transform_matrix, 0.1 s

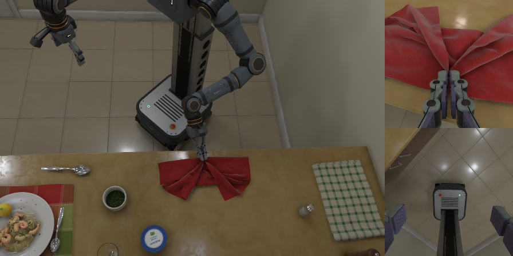R 606 27 405, 0 0 -100, 0 -100 0, 106. L 434 532 35, 35 68 -65, 87 -49 -4, 1. Camera 918 759 1295, -39 -24 -89, -66 75 8
right matrix: 1.000 0.001 -0.003 0.606 0.001 -1.000 -0.002 0.027 -0.003 0.002 -1.000 0.405; gripper: 0.106
left matrix: 0.340 0.873 0.349 0.434 0.552 -0.486 0.678 0.532 0.762 -0.038 -0.647 0.035; gripper: 0.001

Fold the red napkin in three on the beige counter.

right matrix: 1.000 0.001 -0.003 0.606 0.001 -1.000 -0.003 0.027 -0.003 0.003 -1.000 0.406
left matrix: 0.336 0.873 0.353 0.433 0.549 -0.486 0.680 0.532 0.765 -0.035 -0.643 0.036; gripper: 0.016
